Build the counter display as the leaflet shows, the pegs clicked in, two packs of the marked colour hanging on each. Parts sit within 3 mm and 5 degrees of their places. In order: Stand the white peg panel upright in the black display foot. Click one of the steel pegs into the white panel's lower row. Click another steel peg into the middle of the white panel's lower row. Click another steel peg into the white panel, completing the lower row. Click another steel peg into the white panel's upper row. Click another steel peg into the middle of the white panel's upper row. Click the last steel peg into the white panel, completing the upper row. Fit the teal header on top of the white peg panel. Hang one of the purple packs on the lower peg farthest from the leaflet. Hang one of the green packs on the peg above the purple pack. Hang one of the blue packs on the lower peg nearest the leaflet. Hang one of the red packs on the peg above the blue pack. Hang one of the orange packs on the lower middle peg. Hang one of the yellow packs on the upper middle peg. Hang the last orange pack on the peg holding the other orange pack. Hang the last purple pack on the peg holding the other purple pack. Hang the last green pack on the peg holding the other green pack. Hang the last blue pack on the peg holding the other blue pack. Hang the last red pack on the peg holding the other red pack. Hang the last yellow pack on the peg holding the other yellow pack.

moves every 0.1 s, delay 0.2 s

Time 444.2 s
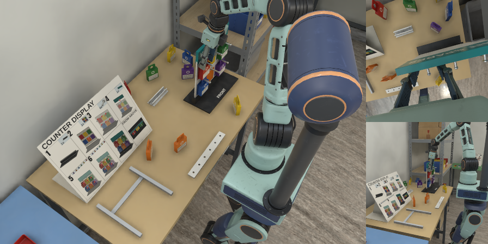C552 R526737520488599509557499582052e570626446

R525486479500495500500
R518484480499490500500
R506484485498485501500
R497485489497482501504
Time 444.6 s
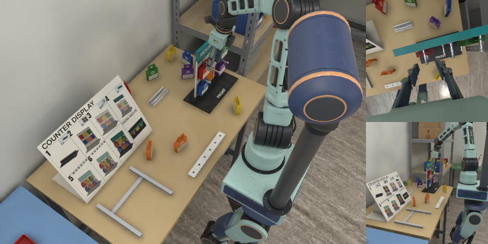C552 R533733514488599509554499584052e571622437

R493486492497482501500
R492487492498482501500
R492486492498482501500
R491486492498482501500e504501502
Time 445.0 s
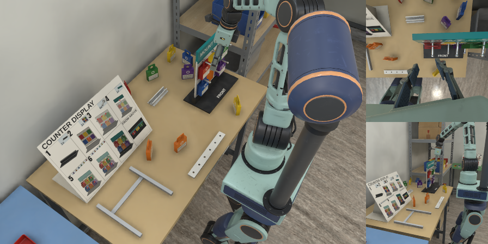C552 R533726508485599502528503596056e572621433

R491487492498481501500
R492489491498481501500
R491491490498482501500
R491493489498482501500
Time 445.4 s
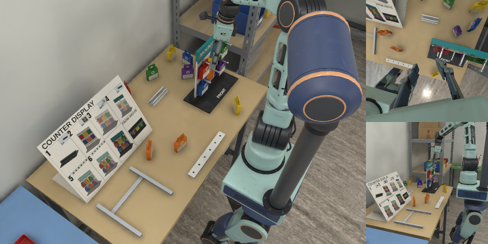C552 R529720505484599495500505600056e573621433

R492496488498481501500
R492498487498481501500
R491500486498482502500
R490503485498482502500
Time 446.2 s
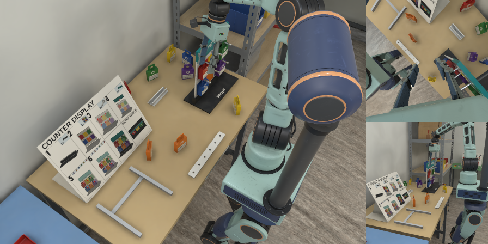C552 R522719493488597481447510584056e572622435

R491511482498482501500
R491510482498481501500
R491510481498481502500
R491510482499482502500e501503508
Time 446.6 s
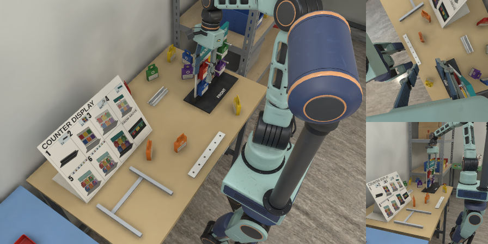C552 R518723485492597476425510566056e572622437

R491511482499482501500
R491511482498482501500
R491512483498482501500
R491513483498482502500
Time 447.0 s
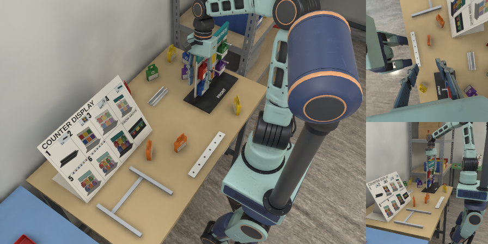C552 R515728478497596473411510545056e572623440

R491514484498482502500
R490515485498481501500
R489516487498481501500
R490517487498482502500
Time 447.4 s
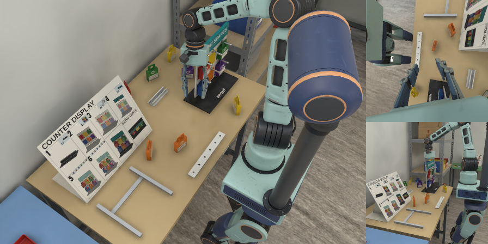C552 R510734470504595469402509515056e570627447

R490518488498482502500
R490519489499482501500
R489521490499482501500
R489521490498482501500
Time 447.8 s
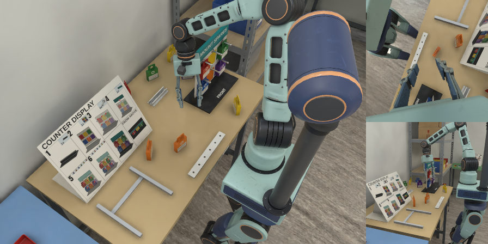C552 R506742464512594469401508487056e565632456

R489521491498481502500
R489522491498481502500
R490522491498482501500
R489522491498482501500
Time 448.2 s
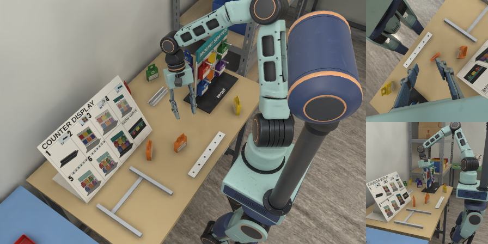C552 R501751460519594470409506459056e558639465

R489521491498483502500
R490520491498483502500
R492516494499486501500
R494511496500491501500
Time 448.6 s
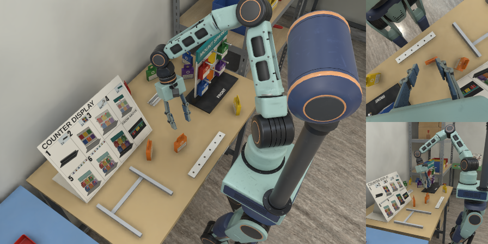C552 R497759457525593472421503439056e552645470

R498506497500495501500
hold
R500500500
hold
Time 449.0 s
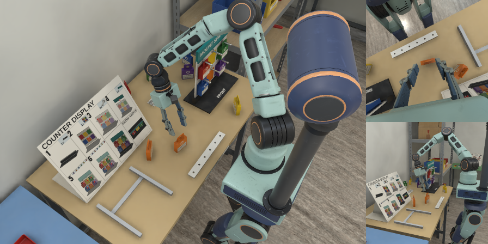C552 R495765455528593475432501427056e547649472

hold
hold
R501509500
R501518499500501500500
R502521498
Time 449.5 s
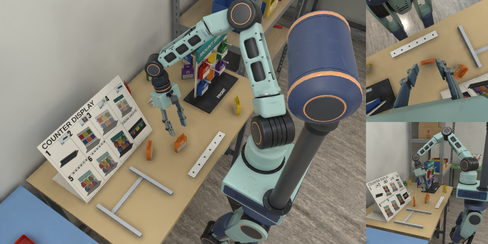C552 R494765455528593476432501427056e546650472

R502520498
R502517498500501500500
R502514498
R501507499500500500500
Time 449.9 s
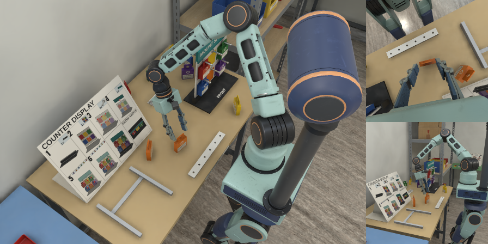C552 R495774454528593475431501428056e544654475

R500502500
hold
R500500500500500500478
hold
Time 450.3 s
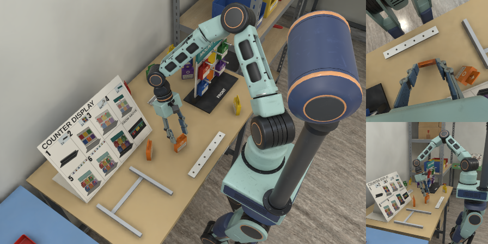C552 R496777454528593475431501428056e543655476

hold
hold
hold
hold
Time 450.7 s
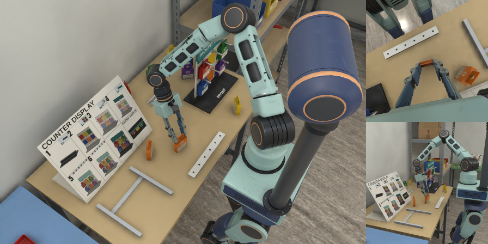C552 R496777454528593475431501428039e543655476

R500500500500500500492
hold
hold
hold
hold
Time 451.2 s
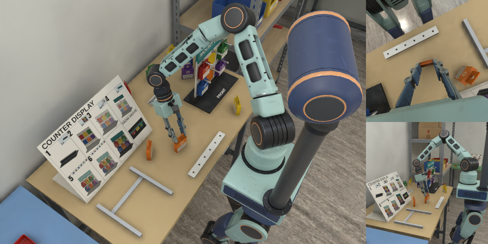C552 R496777454528593475431501428039e543655476

R503490502500504500500
R506481504501509500500
R510482506501513501500
R512490507501517501500
R512494508501518500500
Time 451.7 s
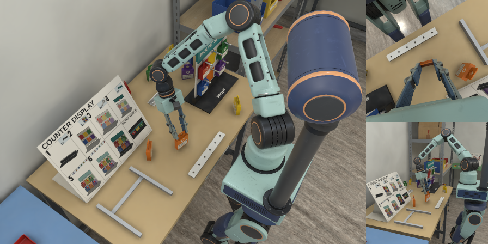C552 R497772455525593474424502434039e546652474

R512495509501519500500
R513496508501519500500
R513496509501519500500e522491495
R512496509501518500500
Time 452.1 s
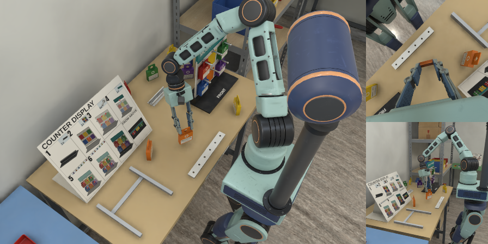C552 R503769458516594469409502458039e556646472

R512496509501518500500
R512496510502518500500
R512497511501519501500
R511497511501519500500
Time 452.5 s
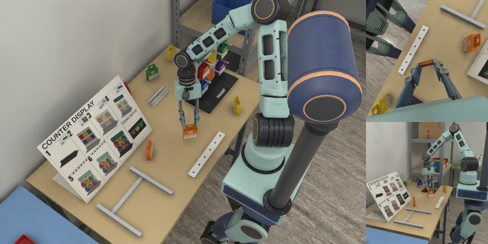C552 R509767463505595468401502488039e566641467

R511497512501518500500
R511497512501518500500
R511497513500518500500
R510498514500519500500
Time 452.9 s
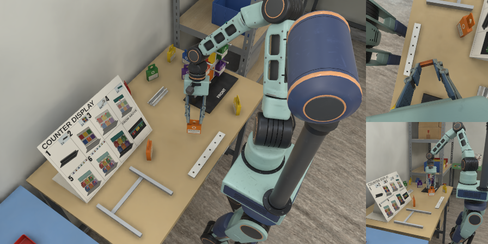C552 R514766468496595470401501517039e573637463

R510498514500519500500
R510498514500518500500
R510498514500518500500
R510498515500519500500
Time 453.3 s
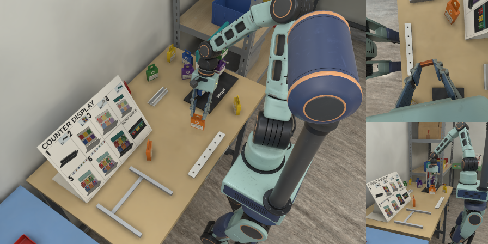C552 R518765474487595472410501543039e577635460

R510498515500519500500
R510498515501519500500
R510498514500518499500
R510498515500518500500
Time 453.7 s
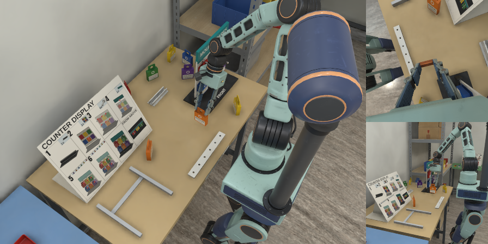C552 R522764480479595477426500567039e581633457

R510498516500519500500
R512498516500519500500
R512498517500519500500
R513499518501518501500
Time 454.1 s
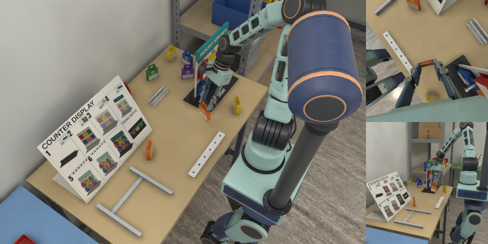C552 R527763487474595484448501585039e583632454

R514499519501518501500
R514499519500519501500
R514499521500519500500
R515500522500518500500
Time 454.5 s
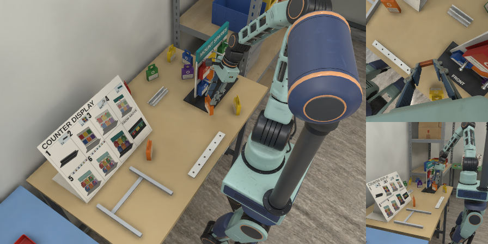C552 R533763495469595492474499597039e586631452

R516500522501518501500
R516500522501519502500
R517499522500519501500
R517500523500519501500
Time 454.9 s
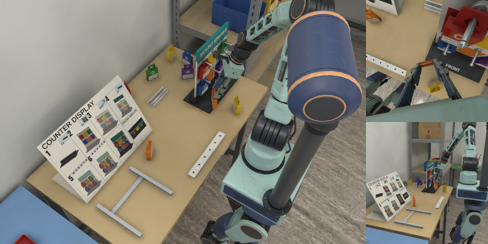C552 R539762505466594502502499600039e588631451

R516500524501519501500
R517500523501519501500
R516500522500518501500
R515500523500518501500
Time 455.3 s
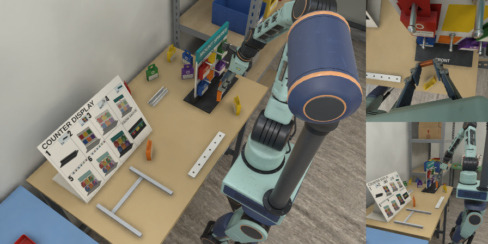C552 R547762515467594512530499595039e589632452

R514500523501517501500
R507500520501514501500
R500501516500509500500
R499501509500504500500
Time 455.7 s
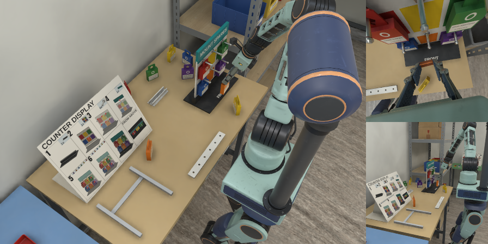C552 R552762524468593520553500585039e589633454

R499500503
hold
hold
hold
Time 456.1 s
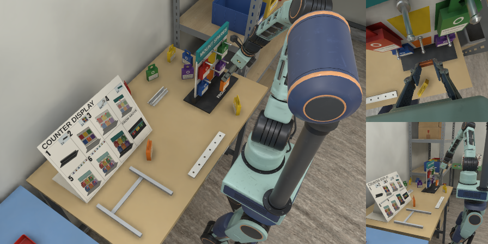C552 R552762527469593521556499583039e588633455

hold
R500500500
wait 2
R492500505
R485499511
R483499512500501500500
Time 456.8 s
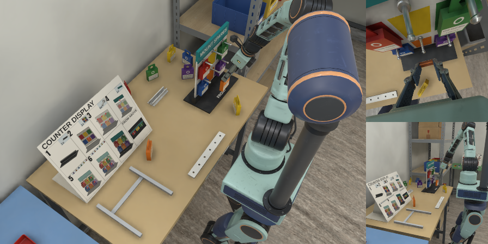C552 R551763527469593521556500583039e587633455

R485499511501501501500
R487500508
R488500508
R489500508
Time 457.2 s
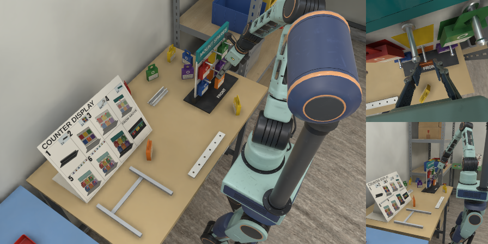C552 R544762532469592522557500583039e583635459

R490500508
R490501507
R492502505
R495501503
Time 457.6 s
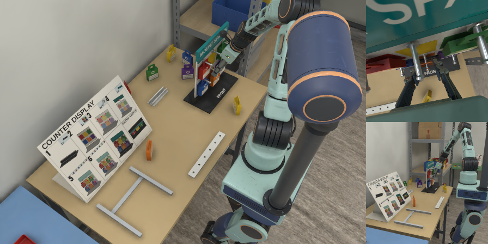C552 R539762535468592522556500583039e581636461

hold
hold
R500500500500500500515
R500500500500500500513
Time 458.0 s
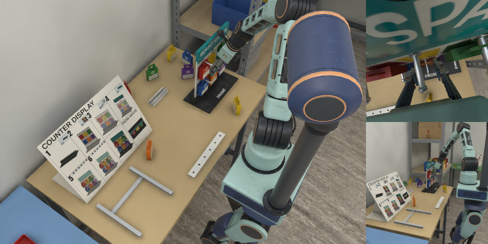C552 R538763536468592522556500583039e580637462

hold
hold
hold
hold
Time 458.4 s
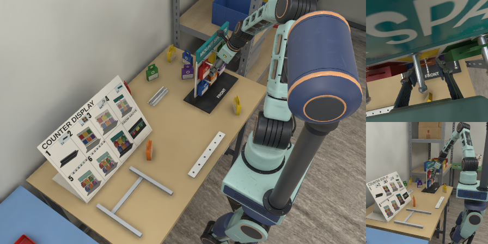C552 R538763536468592522556500583052e580637462

R512496491
R525492482500499500504
R532491476500495501500
R532495474500490501500
R526500475500485502500
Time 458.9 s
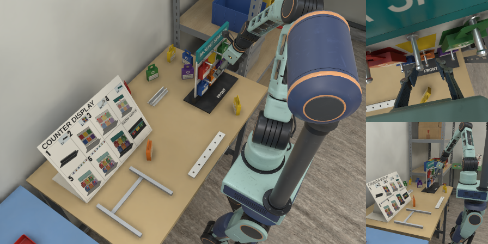C552 R546760530468592521554499584056e586633456

R520503477500482503500
R518505478500481503500
R518506479500481503500
R518506478500481503500
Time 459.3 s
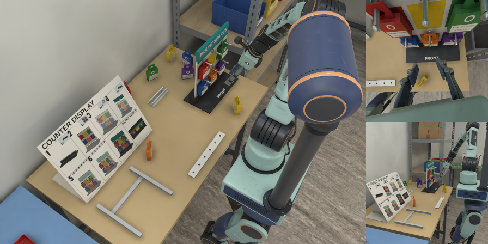C552 R557761519460591513531500595056e598634451

R518506479500481503500
R517505479500481503500
R516505480501482503500
R514504483500486502500
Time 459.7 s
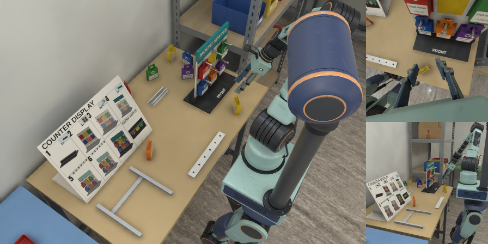C552 R564763510454589501503501600056e609638450

R510503488500490501500
R505502494500494501500
hold
hold
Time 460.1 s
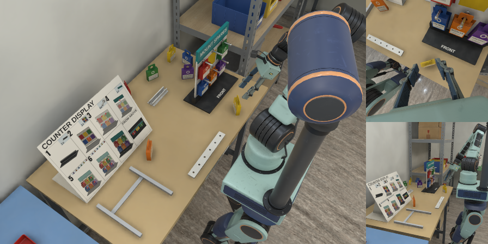C552 R569765504452588494486500599056e613641449

hold
R498509500500499499500
R496518500
R494522500500499500500
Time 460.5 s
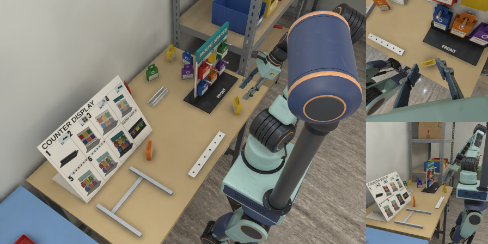C552 R569766504453588493486500599056e613642450

R495520499500499500500
R497516499500499500500
R497513500
R498508500
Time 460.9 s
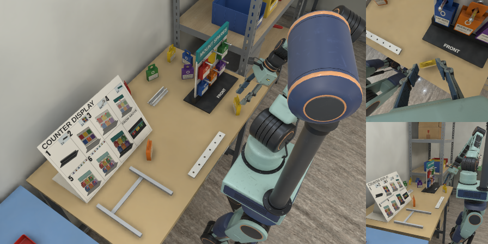C552 R567775504453588492484500599056e615647455

hold
hold
R500499500500500500478
hold
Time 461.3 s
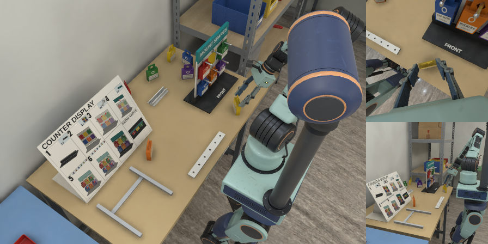C552 R566777504453588492484500599056e616648456

hold
hold
hold
hold
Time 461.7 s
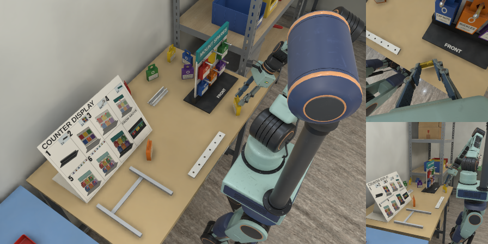C552 R566777504452588492484500599039e616648456

R500500500500500500492
hold
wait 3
R497488506500503498500
R494476512500507497500
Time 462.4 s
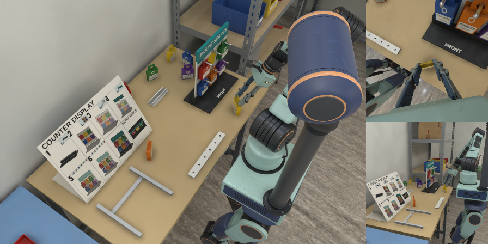C552 R566777504453588492484500599039e616648456

R489474517500511495500
R486477522500515494500
R485476522500517494500
R486472517500518496500
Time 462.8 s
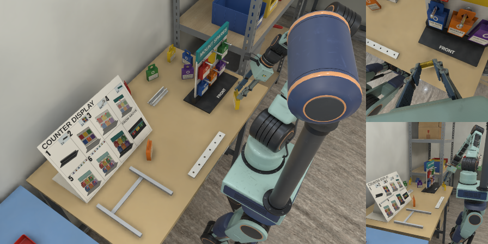C552 R563768510457590498497501600039e605639454

R487467510501518497500
R489463504500518499500
R491461504500518501500
R493463507501518503500
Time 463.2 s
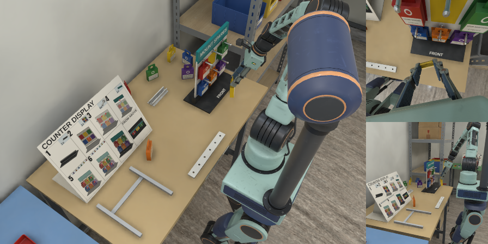C552 R557755516464593510524499597039e593629445

R496469514503517506500
R497477519503514507500
R495485521503511506500
R492492518503507505500
